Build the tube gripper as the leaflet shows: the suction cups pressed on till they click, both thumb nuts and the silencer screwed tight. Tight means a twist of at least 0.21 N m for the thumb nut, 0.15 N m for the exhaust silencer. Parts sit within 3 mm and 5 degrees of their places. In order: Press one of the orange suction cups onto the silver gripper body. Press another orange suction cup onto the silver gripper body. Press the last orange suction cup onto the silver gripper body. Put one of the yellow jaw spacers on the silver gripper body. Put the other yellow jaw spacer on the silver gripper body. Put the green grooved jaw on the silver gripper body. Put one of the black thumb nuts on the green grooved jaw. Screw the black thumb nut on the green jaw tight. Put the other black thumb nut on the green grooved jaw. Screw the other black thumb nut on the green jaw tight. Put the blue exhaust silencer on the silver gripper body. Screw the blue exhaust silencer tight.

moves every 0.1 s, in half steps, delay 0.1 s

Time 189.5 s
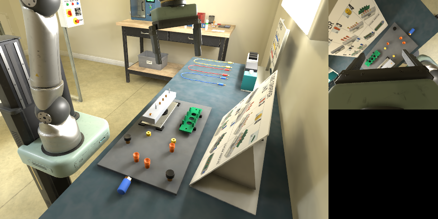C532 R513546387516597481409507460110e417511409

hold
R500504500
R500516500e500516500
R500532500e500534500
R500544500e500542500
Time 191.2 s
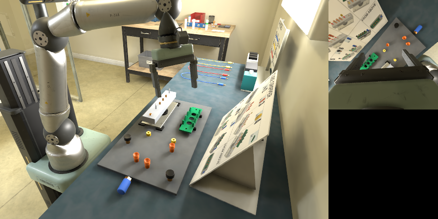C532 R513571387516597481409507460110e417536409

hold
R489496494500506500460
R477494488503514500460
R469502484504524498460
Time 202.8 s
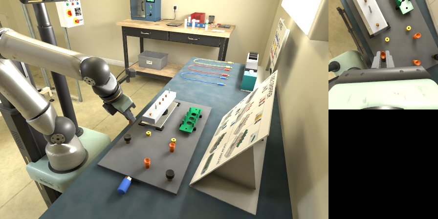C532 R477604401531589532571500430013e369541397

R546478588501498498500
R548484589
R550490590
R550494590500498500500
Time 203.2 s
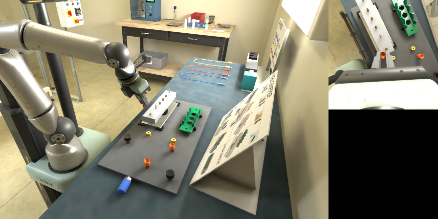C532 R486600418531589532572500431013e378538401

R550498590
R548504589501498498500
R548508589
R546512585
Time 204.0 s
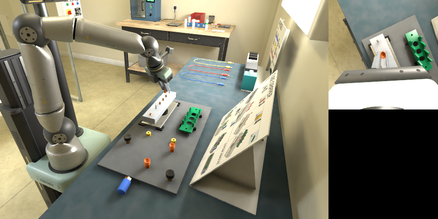C532 R507604457531589533574500432013e403535412

R504510505
R500502500
hold
hold
R500504497
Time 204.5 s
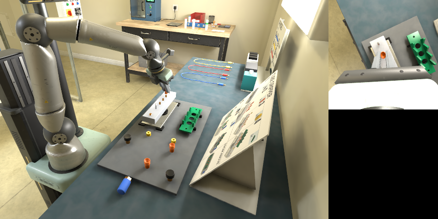C532 R508606458531589533574500432013e405535413

R498508496
R498512499
R500516500
R500518500
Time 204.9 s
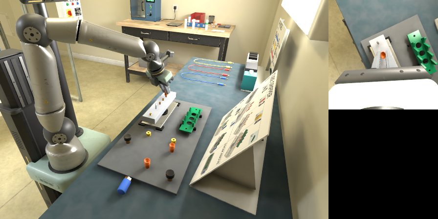C532 R508608458531589533574500432013e405535413

R500520500
R500524500
R500524500
hold
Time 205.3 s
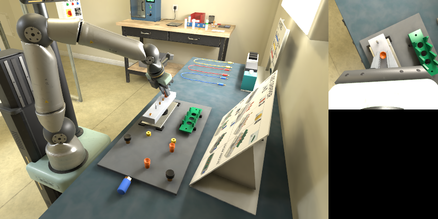C532 R508611458532589534574499432016e405535413

hold
R500506500
R500496500
R500494500
R500494500499500502500
hold
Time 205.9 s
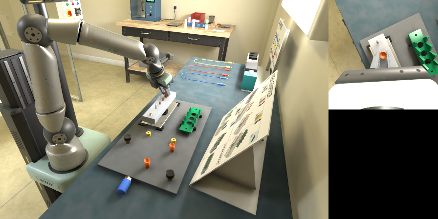C532 R508611458531589534574500432018e406535413

hold
R500494500500500500512
hold
R498496499
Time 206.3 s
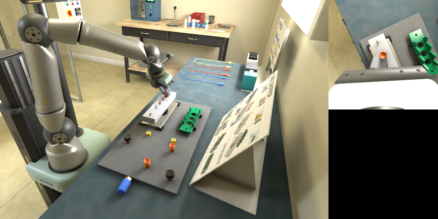C532 R508610458531589533574500432026e406535413

hold
R500492500500500500504
R501474498
R501466486500502500500
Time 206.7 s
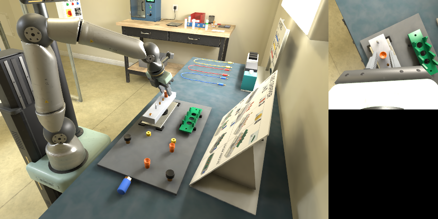C532 R508609458531589533574500432034e405535413

R501474463500504500500
R505482436500508500500
R507488415500514500500
R505496404500516500500
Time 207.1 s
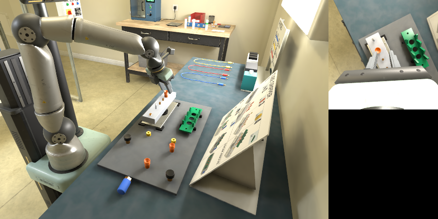C532 R508603450532589532571500430034e402534411

R506500399501518498500
R509504399501518498500
R508508400500518500500e497500488
R508510400500518500500
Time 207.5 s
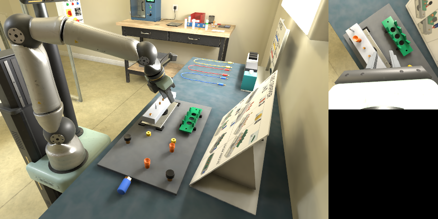C532 R510602428537588529561500421034e399534409

R506512402501518498500
R508516400500518500500
R509518402500518500500
R507524405500518497500
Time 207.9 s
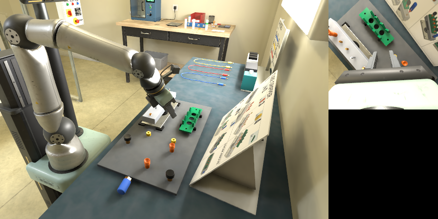C532 R511605405541588524550500413034e400534408

R506532412500516497500
R505536431500512500500
R502536461500506500500
R500526483
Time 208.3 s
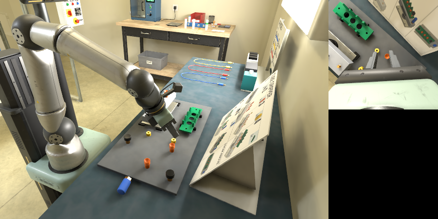C532 R513611388544588520540500408034e406535408

R502512494500502500500
hold
hold
R499520502
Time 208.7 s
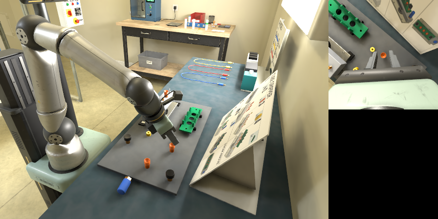C532 R513615384545587519538501407034e408535408

R497542500
R498548499
R498540499497500500500
R499524502
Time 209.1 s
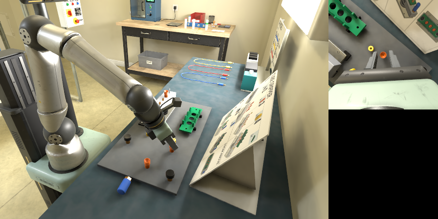C532 R513621384545587519538501407034e411535408

R500508503500500500500
hold
R500500500500500500474
hold
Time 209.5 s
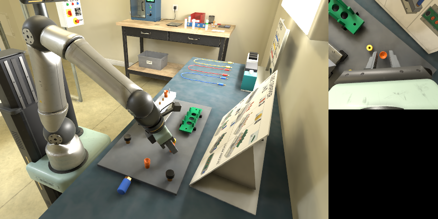C532 R513626384545588518538500407034e412535408

hold
R500500500
R500496500
R500480500
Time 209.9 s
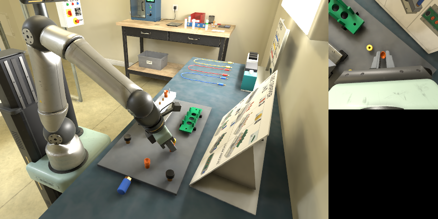C532 R513626384545588518538500407013e412535408

R500460507500498500500
R497444528500492500500
R494436551500488500504
R490442573500484500500
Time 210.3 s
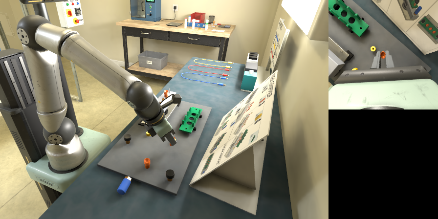C532 R512618387544588519540500409013e408535408

R488452589500480500500
R489462597500480500500
R488470602502480501500
R487478603502480501500
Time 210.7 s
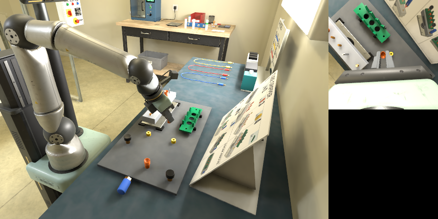C532 R510607406541588525552499415013e399534408

R486484605500482500500
R486488605501482498500
R487494603503480500500
R488502599502480501500
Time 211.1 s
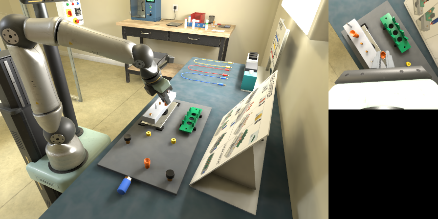C532 R507603429537588530564499423013e396535408

R487508590500484500500
R491516561500490500500
R496522532
R498516513
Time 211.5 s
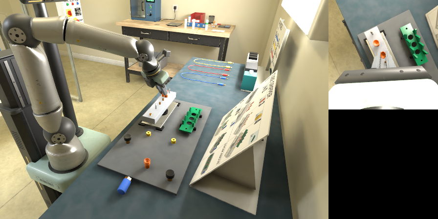C532 R504604448533588535573499432013e398534410

hold
hold
hold
R501504498
R503510500
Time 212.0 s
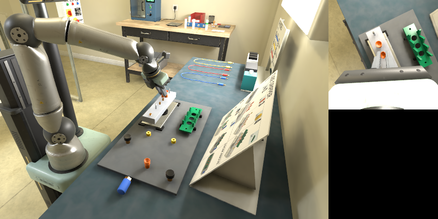C532 R504606450533588535573500432013e399534410

R502514501
R500514500
R500516500
R500520500
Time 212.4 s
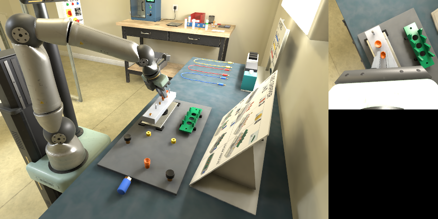C532 R504609450533588535573500432013e399534410

R500526500
R500530500
R500522500499498502490
R500514500499498502492
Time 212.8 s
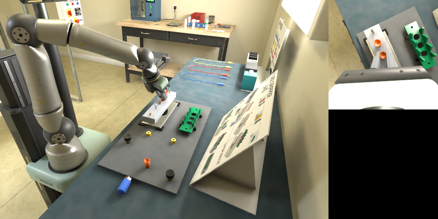C532 R504611450533587536573500432016e400534410

R500514500499500502500
hold
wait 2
R500504500
R500496500
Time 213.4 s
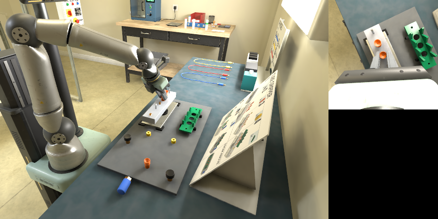C532 R504611450534587536573500432018e400534410

hold
R500494500
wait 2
R500494500500500500512
hold
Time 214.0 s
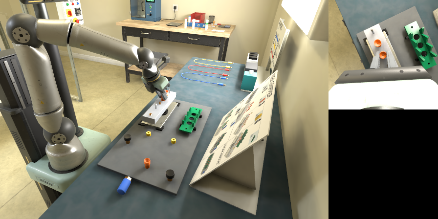C532 R504611450533588535573500432018e400534410

hold
hold
R500494500499500502504
R500476497
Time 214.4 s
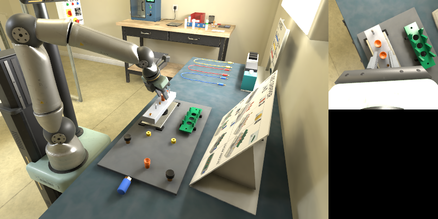C532 R504610450533587535573500432030e400534410

R498466486500502500500
R495470464500504500500e480502483
R491482438500510500500
R488490416500518500500
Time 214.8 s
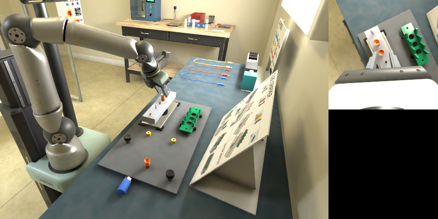C532 R504604446533588534572500431034e397535408

R486494402500524500500
R485498401500526500500
R486502402499524502500
R488504400499524502500
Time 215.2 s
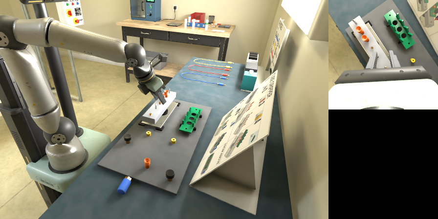C532 R501602425539588529560500420034e389535405

R486506402499526502500
R485508401499526502500
R486510399500524500500
R485512401500524500500e494500495
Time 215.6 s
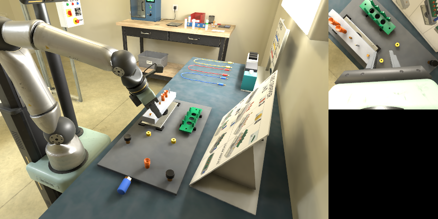C532 R498603406542588522545500411034e385536405

R485516404499524502500
R487520405499524502500
R487524405497524500500
R486528412497522500500
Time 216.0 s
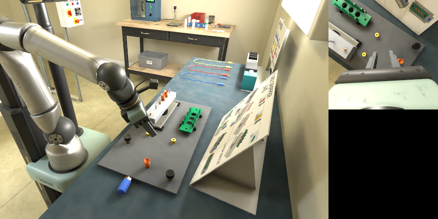C532 R495606384545588514528501404034e385536405

R491532433500516500500
R495534461500510500500
R496526482
R499512494
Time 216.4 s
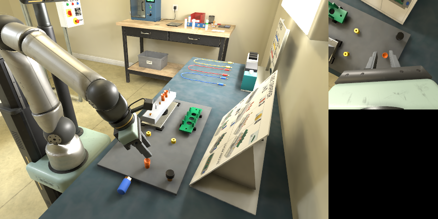C532 R492613367547588507514501401034e390535406

hold
R500500500
hold
R500510500
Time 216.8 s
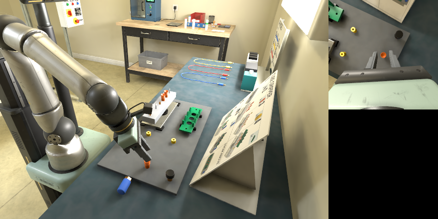C532 R492615365547588506513500401034e391535406

R499530502
R499544502
R500544500
R500532500
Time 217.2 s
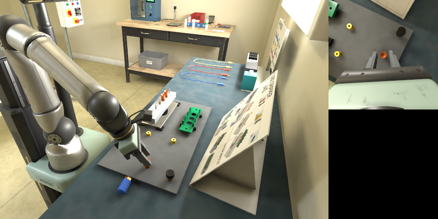C532 R492623366547588506513500401034e393535406

R498516499
hold
R500500500
R500500500500502500474
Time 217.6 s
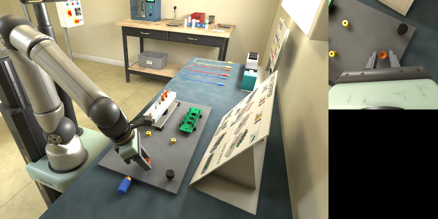C532 R492626365547588506513500401034e395535405

hold
hold
hold
R500488503
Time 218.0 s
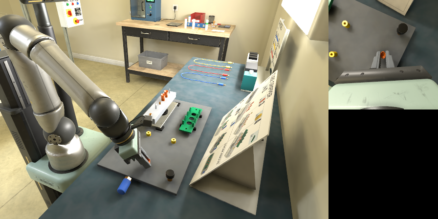C532 R492626365547588506512500401013e395535405

R500468503500498500500
R501450516500496500500
R505438539500490500504e461504495
R509434564500484500500e459506494
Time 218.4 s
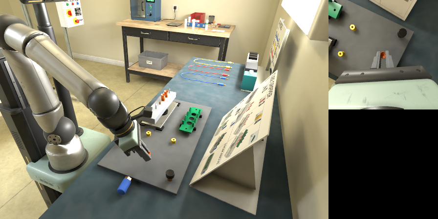C532 R492617368547588507515500401013e391535406

R511440581500482500500
R510450593500482500500
R511458598502480501500
R514464601502478501500
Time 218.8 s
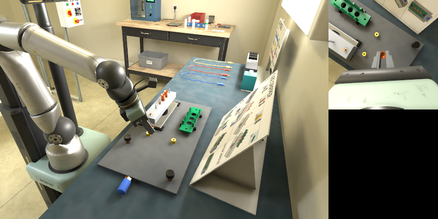C532 R494605387545588513528499404013e383536405

R513470602500480500500
R512476604501480498500
R513482605503480500500e509498494
R514488608502480501500e516496495
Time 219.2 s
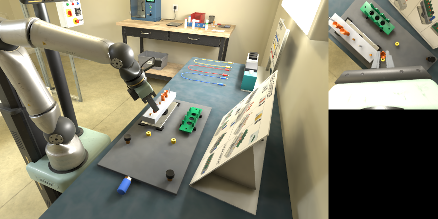C532 R497598410543588520543500410013e382536406

R512494607500480500500
R511508601500480500500
R512522594501482498500
R508534572501486498500
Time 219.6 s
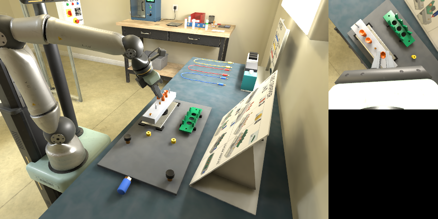C532 R499598431539589525555500416013e387535406

R504542538502492501500
R502534514502496501500
R501516506
hold
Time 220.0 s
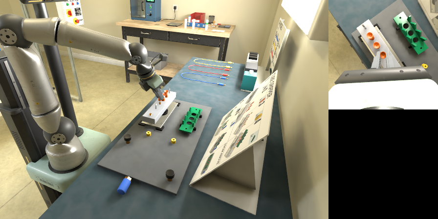C532 R501606441537588528561500421014e392535408

R498500499500500500490
hold
hold
hold
hold
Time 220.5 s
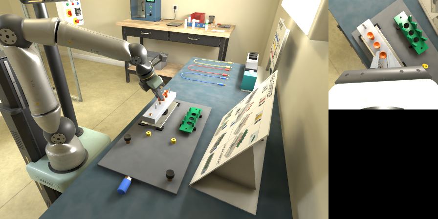C532 R501606441537588529561500421017e392535408

R503504500
R503508500
R500512500
R500514500
R500516500
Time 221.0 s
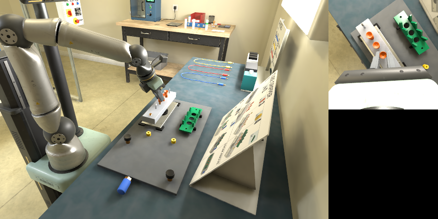C532 R501608441537588529561500421018e393535408

R500518500
R500516500
R500514500
hold
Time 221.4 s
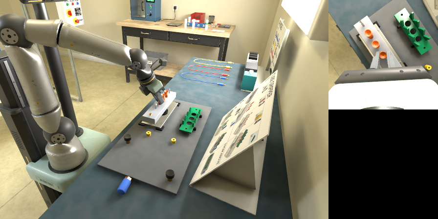C532 R501611441537588529561500421018e393535408

hold
R500504500
R500496500
R500494500
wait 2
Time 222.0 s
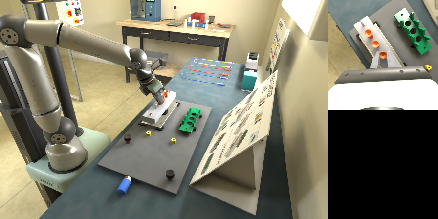C532 R501611441537588529561500421018e393535408

R501494498500500500512
hold
hold
hold
R499492502
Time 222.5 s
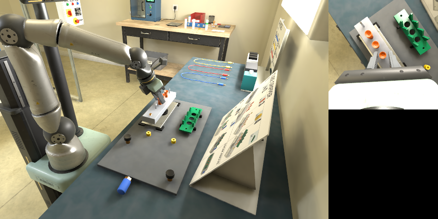C532 R501610441537588529561500421030e393535408

R499474502
R503462490500502500500
R509460472
R517472448500504500500
